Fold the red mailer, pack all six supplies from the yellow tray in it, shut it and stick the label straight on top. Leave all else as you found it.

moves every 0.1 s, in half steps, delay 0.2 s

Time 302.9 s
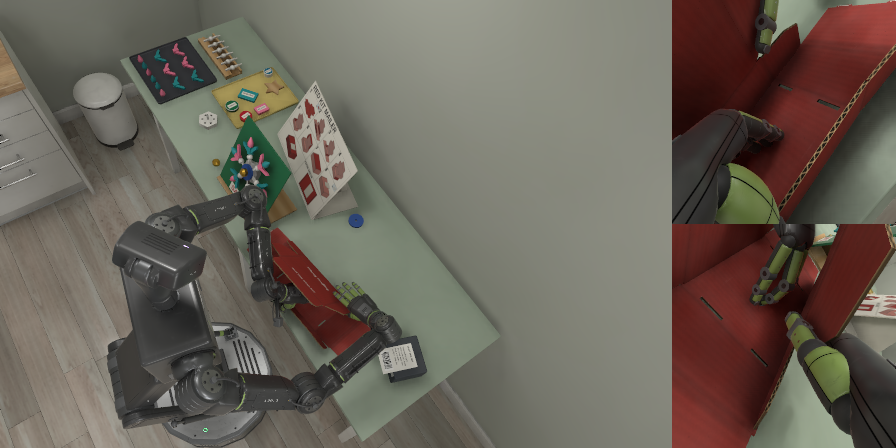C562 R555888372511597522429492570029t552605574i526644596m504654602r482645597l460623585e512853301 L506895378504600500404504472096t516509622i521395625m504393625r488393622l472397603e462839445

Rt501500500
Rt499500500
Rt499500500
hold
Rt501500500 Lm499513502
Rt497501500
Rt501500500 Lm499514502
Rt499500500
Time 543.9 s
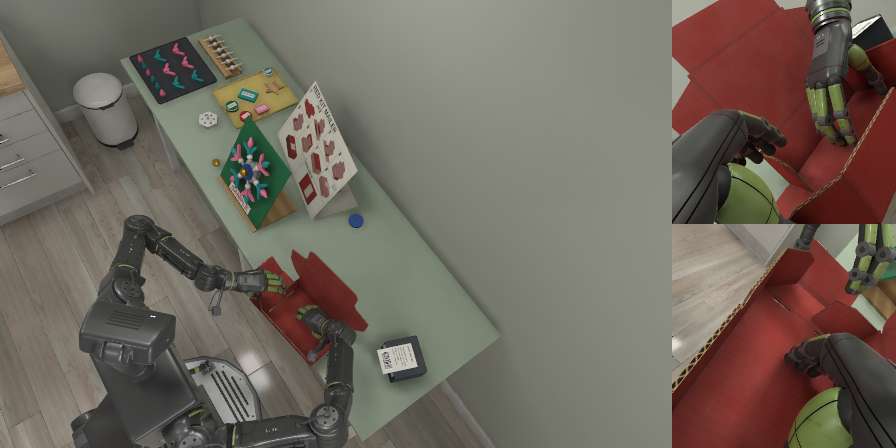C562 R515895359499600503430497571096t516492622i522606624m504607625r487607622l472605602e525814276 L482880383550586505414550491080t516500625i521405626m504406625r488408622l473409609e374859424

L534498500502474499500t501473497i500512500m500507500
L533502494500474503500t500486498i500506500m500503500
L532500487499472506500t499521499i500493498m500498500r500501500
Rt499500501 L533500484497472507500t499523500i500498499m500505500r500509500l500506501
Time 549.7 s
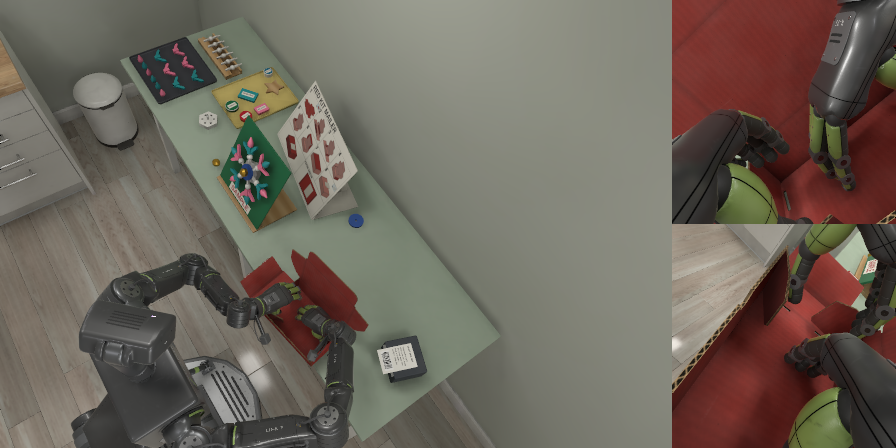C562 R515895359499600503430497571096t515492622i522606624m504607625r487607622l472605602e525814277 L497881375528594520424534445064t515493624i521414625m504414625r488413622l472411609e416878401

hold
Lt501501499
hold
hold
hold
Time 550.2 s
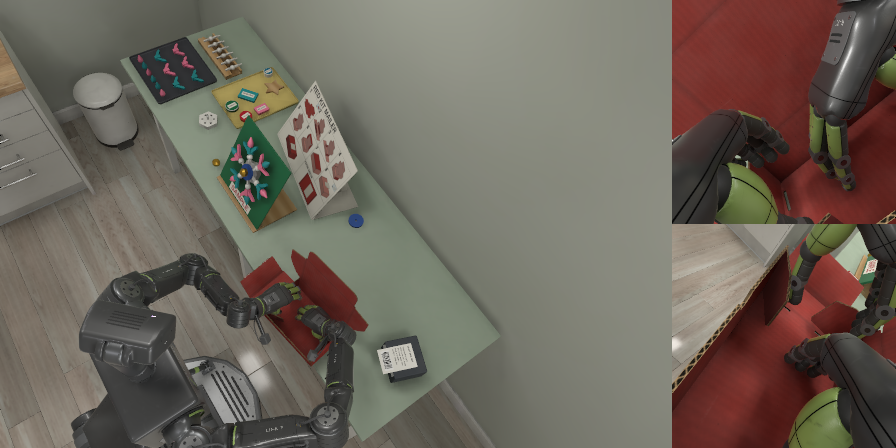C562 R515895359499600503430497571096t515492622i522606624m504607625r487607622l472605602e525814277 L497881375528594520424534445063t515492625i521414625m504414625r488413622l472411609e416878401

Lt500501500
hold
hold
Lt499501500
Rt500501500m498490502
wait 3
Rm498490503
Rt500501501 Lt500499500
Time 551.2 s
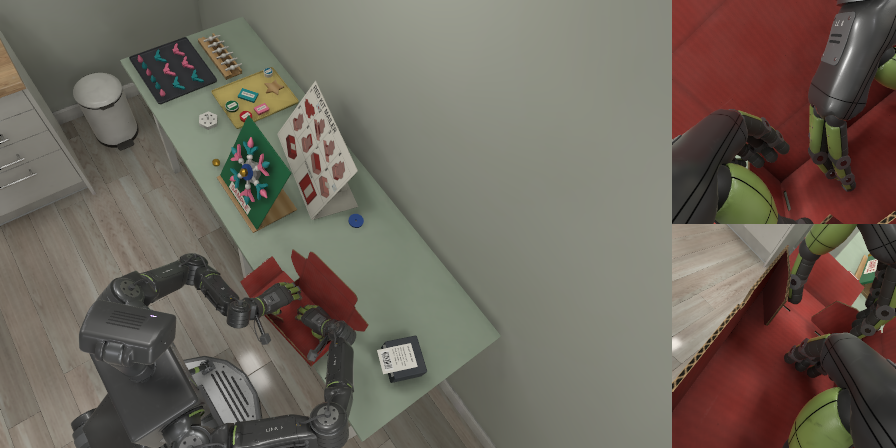C562 R515895359499600503430497571096t516491622i522606624m504607625r487607622l472605602e525814277 L497881375528594520424534445064t515493624i521414625m504414625r488413622l472411609e416878401

Lt500499500
hold
Lt500501500
hold
Lt501501500
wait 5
Rm498491503
Lt501502500i500499500m500499500
L500496507500504497500
L496494515504508495500t501503500i500499500m500498500r500499500l500499500e480490524
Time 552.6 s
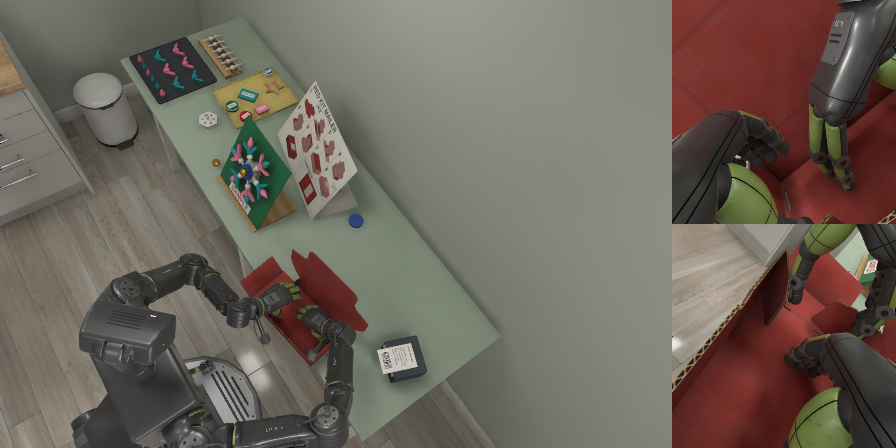C562 R515895359499600503430497571096t516492623i522606624m504606625r487607622l472605602e525814277 L497881375528594520424534445063t515492624i521414625m504414625r488413622l472411609e416878401

L491488521505510494500i500499500
L487482526504514492500t500503500i500499500r500498500l500499500
L482478527503514493500i500499500r500499500
Rm497491502 L480476524504512495500i500498500m500498500r500498500l500498499
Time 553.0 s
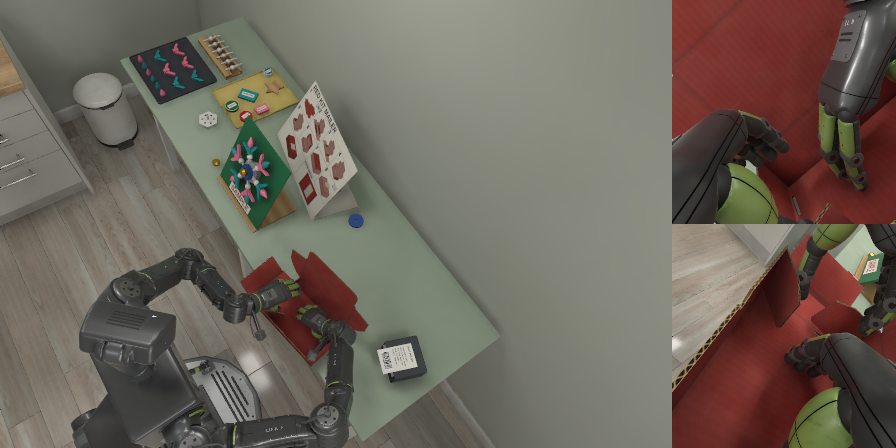C562 R515895359499600503430497571096t516492623i522606624m504606626r487607622l472605602e525814277 L496879378533592521422539451067t516495624i521413626m504412625r488412622l472410609e412876405

L487472516502512496500
L497468510502512496500i500498500m500498500r500498500
L503470505500510497500
L504478502502508499500
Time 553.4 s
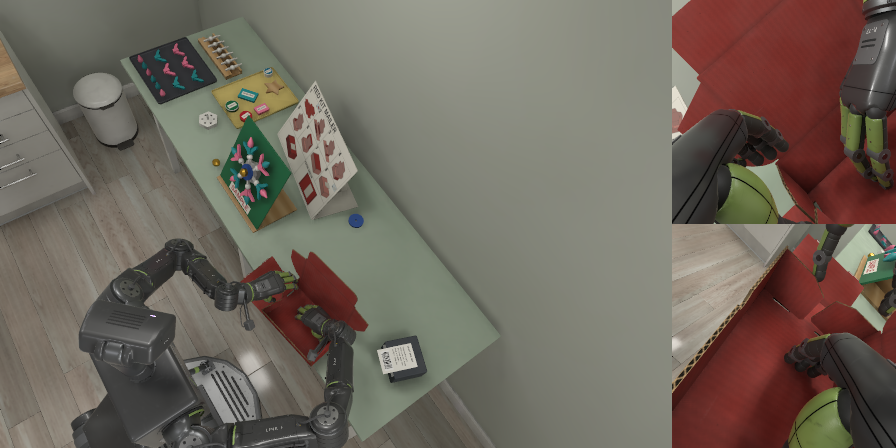C562 R515895359499600503430497571096t515491623i522606624m504606625r487607622l472605602e525814277 L493874382538590519419543459071t515496624i521411626m504411625r487410622l473411609e405873412

L503486500
hold
hold
hold
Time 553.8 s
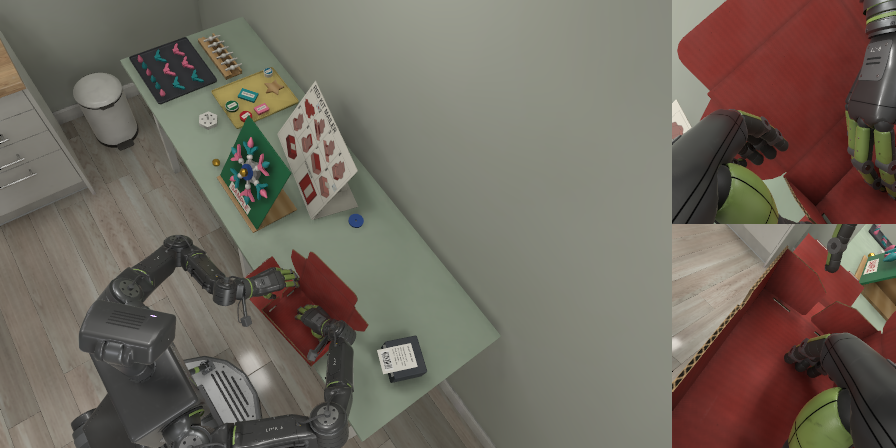C562 R515895359499600503430497571096t516491623i522606624m504606625r487607622l472605602e525814277 L493870383540590518418544463071t515497624i521410626m504410625r487409622l473411609e404871414

hold
hold
L503500500
hold
L502500499
Rt500501500m498492503
Rm498492503
Rm498492502
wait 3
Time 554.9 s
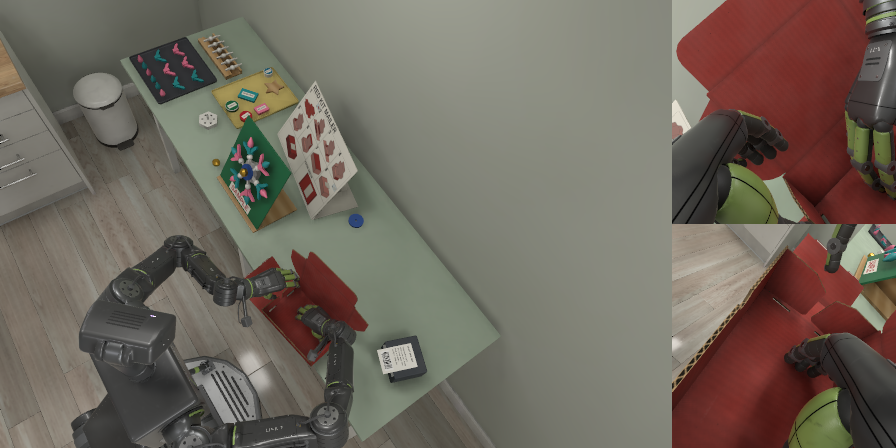C562 R515895359499600503430497571096t516492623i522606624m504606625r487607622l472605602e525814277 L493870383540590518418544463071t515497624i521410626m504410625r487409622l473411609e405871414

hold
hold
hold
Rm497492503
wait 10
Rm497493502
hold
hold
hold
hold
hold
hold
hold
hold
hold
Rt501501500
hold
hold
hold
hold
hold
hold
hold
Rm498492503
hold
hold
Rt501500500
hold
hold
hold
Rm497492502
hold
hold
hold
hold
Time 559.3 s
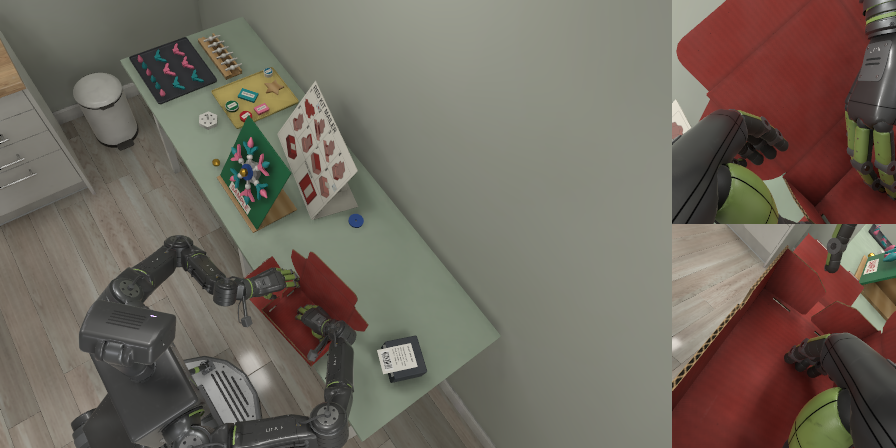C562 R515895359499600503430497571096t516491622i522606624m504606625r487607622l472605602e525814277 L493870383540590518418544463071t515497624i521410626m504410625r487409622l473411609e405871414

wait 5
Rm497492503 L495498503500506497500t500502500i500498500m500498500r500498500l499495498
L489496508501512494500t500505500i500495500m500495500r500495500l499493498
L479494512501520492500
L475494513502526489500t500505500i500495500m500495500r500495500l499493497e419474535
L472492512501528487500t500504500i500496500m500496500r500496500l500495498e411466534
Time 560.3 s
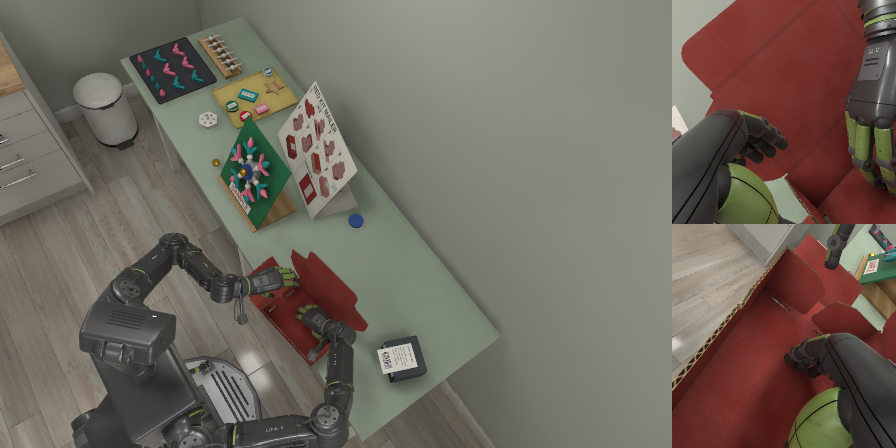C562 R515895359499600503430497571096t516491622i522606624m504607625r487607622l472605602e525814277 L492869383544589516417546469078t515500624i521407626m504407625r487406622l472407608e401870415

L473492514501528487500t500505500i500495500m500494500r500494500l500495498e411462527
L474494516502526486500t500505500i500496500m500495500l500496498
L473500514502526486500t500505499i500495499m500495500r500495500l500496498
Rm497492502 L467506509502522482500
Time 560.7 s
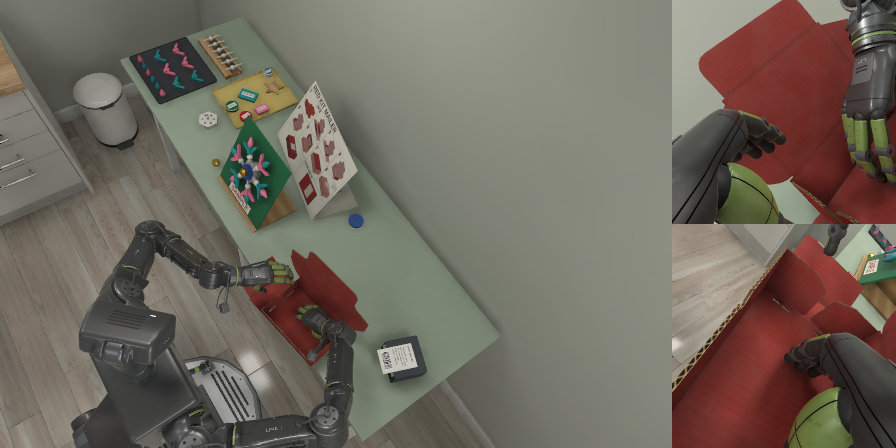C562 R515895359499600503430497571096t516491622i522606624m504606625r487607622l472605602e525814277 L486867386554584508417555487091t515506624i521400626m504400625r487400622l472400605e383864422

L461512503499518478500t500503499i500497499m500496500r500496500l500497498
L454518498500514476500
L450520496499510474500r500499500e412494467
Rm497493502 L454524491500508476500i500499500m500499500r500499500e422512455
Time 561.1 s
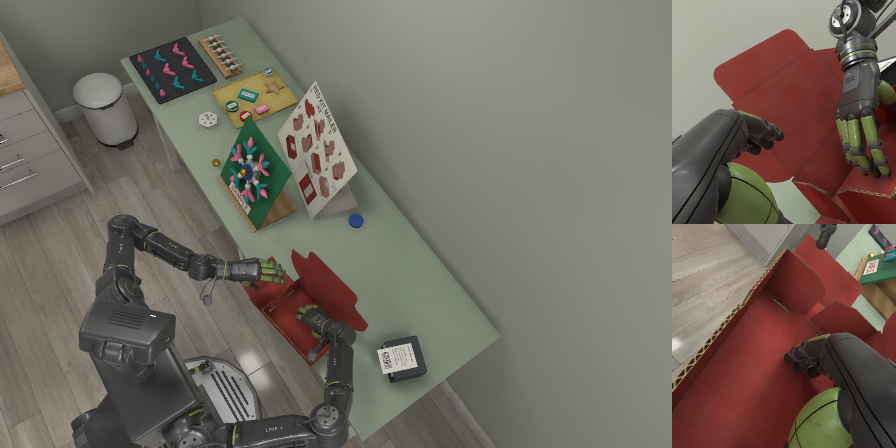C562 R515895359499600503430497571096t516491622i522606624m504606625r487607622l472605602e525814277 L479869387566575500425566500096t515511623i521396625m504395625r487394622l472398603e363857423

L460526489500504476500t500501500i500499500e431542434
L466530487500498476500e435580399
L471532486501490477500e441608351
L475534489499484478500
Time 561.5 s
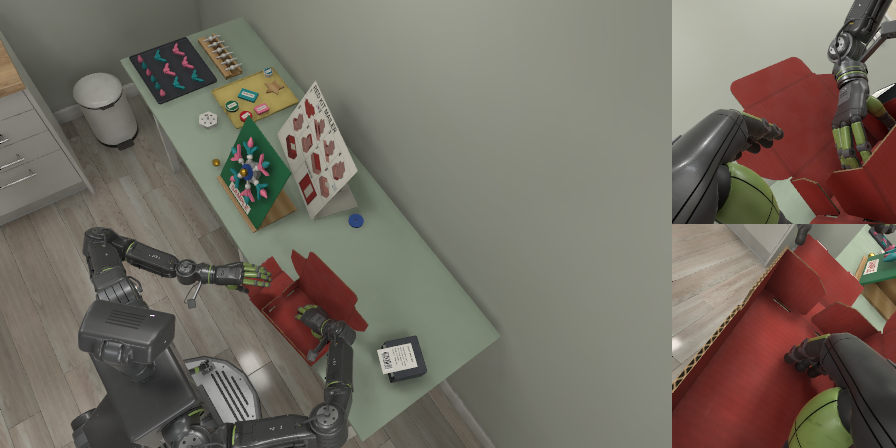C562 R515895359499600503430497571096t516491622i522606624m504606625r487607622l472605602e525814277 L469873385579561496439579503096t515512623i521394624m504394625r487393622l473399604e346860413

L477534492501484480500
Rm498494503 L480534492501486480500
L486534490501484480500e528548301
L494532487502480479500e547528324
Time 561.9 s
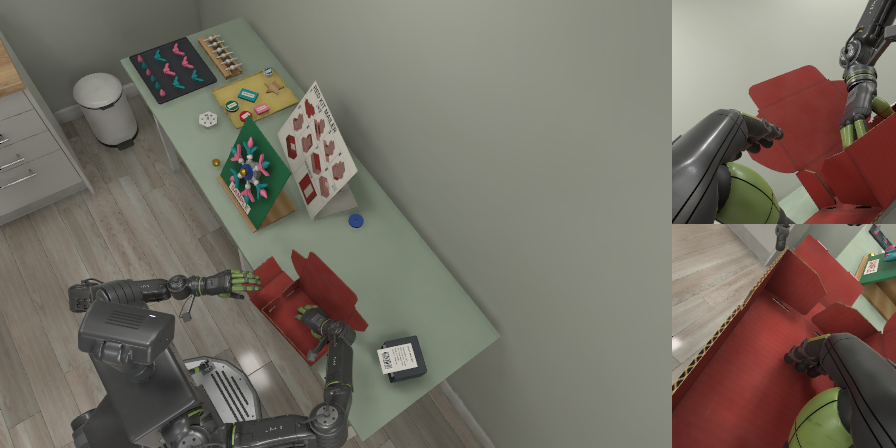C562 R515895359499600503430497571096t516491622i522606624m503606625r487607622l472605602e525814277 L463880383588547505453588498096t515512623i521394624m504394625r487393622l473399604e336882375

L502530489502478479500e558514353
L509530491503478480500e561506386
L515524494502482486500e556502421
L519518499502484489500e547502449
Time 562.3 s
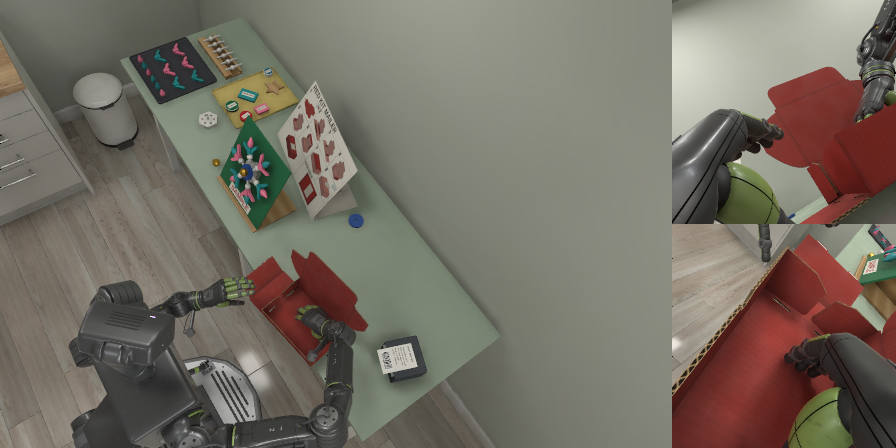C562 R515895358499600503430497571096t516492622i522606624m503607625r487607622l472605602e525814277 L462886381593533519468595494096t515512623i521394624m504394625r487393622l473399604e345889336

Rm499493502 L521508505500490493500e532506480
L523502508500494497500e520510503
L525500511500496500500e516512513
L525498511500496500500e516512513
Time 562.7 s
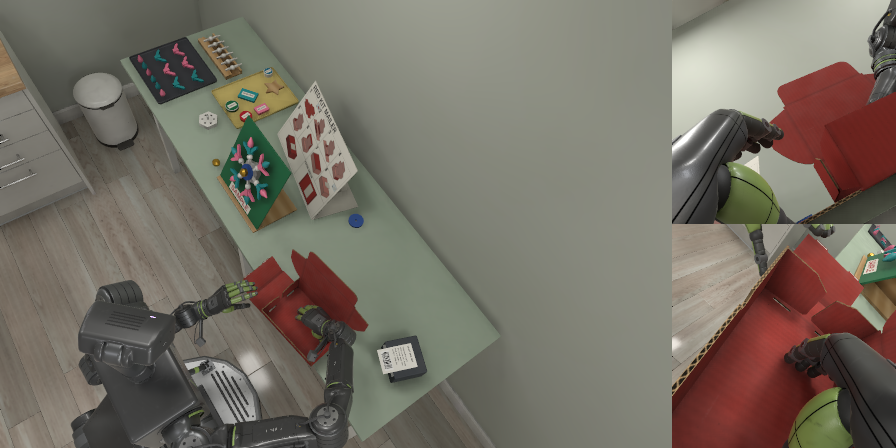C562 R515895358499600503430497571096t516492622i522606624m504607625r487607622l472605602e525814277 L465889381592525529476597492096t515512623i521394624m504394625r487393622l473399604e355890324

Rm499493502 L527498510e516512513
Rt500501500 L526498509500498500500e516510513
L519498509499498498500e511508512
Rm499492502 L513500508499498498500e507506510
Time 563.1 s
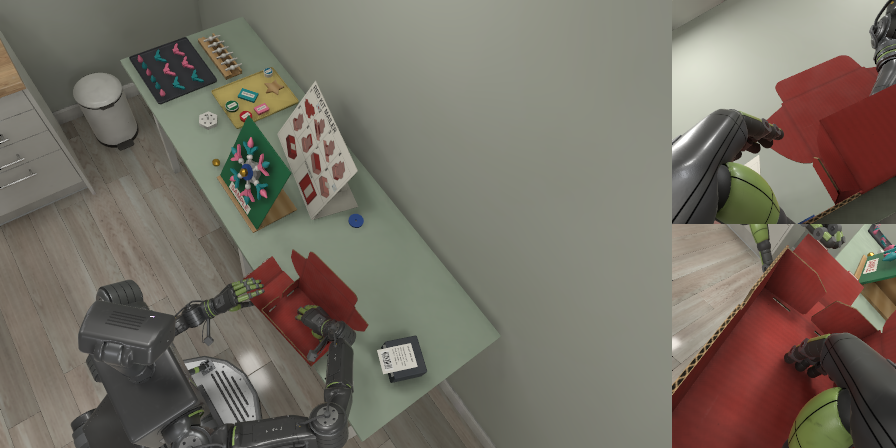C562 R515895359499600503430497572096t516491622i522606624m504607625r487607622l472605602e525814277 L471888383592525532477597492096t515512623i521394624m504394625r487393622l473399604e359892327

Rt499500500 Le503504505
hold
Lt499498501
hold
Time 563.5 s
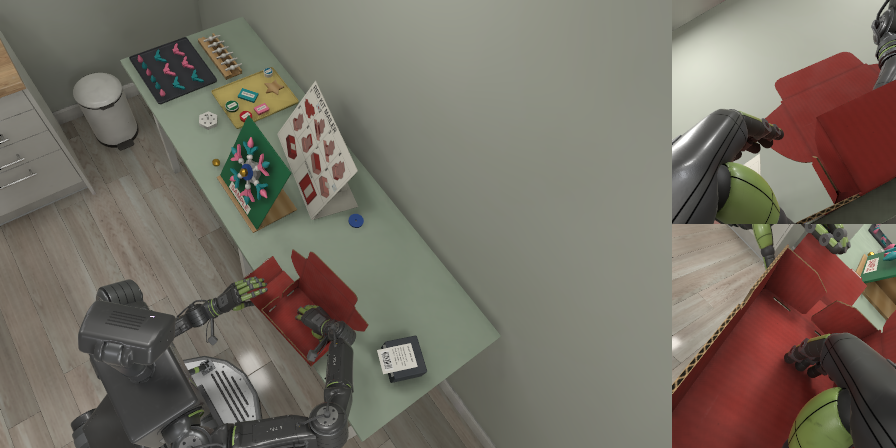C562 R515895359499600503430498572096t516491622i522606624m504607625r487607622l472605602e525814277 L473888384591524533477597491096t515513623i521394624m504394625r487393622l473399604e361894328

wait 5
Rm498491503
Rt499501500
hold
hold
Rm499491503
hold
hold
hold
Rt498500501 Lt499500500
hold
Rm499490502
Rm499491502
